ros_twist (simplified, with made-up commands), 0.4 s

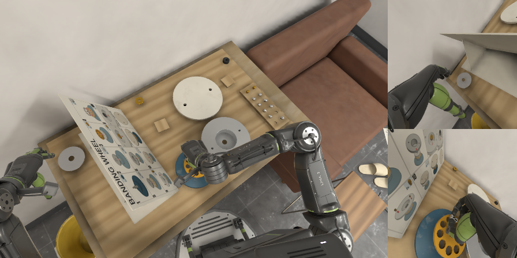R 422 106 77, 1 0 -100, 98 18 1, 3, tips 18 33 106, 18 58 108, 6 45 63, -10 42 56, -22 41 51. L 450 522 220, 0 -1 -100, -100 9 0, 96, tips 15 12 123, 21 -106 124, 4 -106 125, -13 -107 122, -28 -104 102. Base. Camera 201 222 904, 37 -19 -91, -30 -95 8

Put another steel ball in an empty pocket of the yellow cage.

right_twist: {linear: {x: -0.002, y: 0.000, z: -0.022}, angular: {x: 0.00, y: 0.00, z: 0.00}}
right_gripper: {position: 0.000}
right_thumb: {thumb_x: -0.002, thumb_y: -0.021, thumb_z: 0.009}
right_index: {index_x: -0.005, index_y: 0.022, index_z: 0.014}
right_middle: {middle_x: 0.000, middle_y: 0.000, middle_z: 0.000}
right_ring: {ring_x: 0.000, ring_y: 0.000, ring_z: 0.000}
right_little: {little_x: 0.000, little_y: 0.000, little_z: 0.000}
left_twist: {linear: {x: 0.000, y: 0.000, z: 0.000}, angular: {x: 0.00, y: 0.00, z: 0.00}}
left_gripper: {position: 0.096}
left_thumb: {thumb_x: 0.000, thumb_y: 0.000, thumb_z: 0.000}
left_index: {index_x: 0.000, index_y: 0.000, index_z: 0.000}
left_middle: {middle_x: 0.000, middle_y: 0.000, middle_z: 0.000}
left_ring: {ring_x: 0.000, ring_y: 0.000, ring_z: 0.000}
left_little: {little_x: 0.000, little_y: 0.000, little_z: 0.000}
cmd_vel: {linear: {x: 0.000, y: 0.000}, angular: {z: 0.000}}
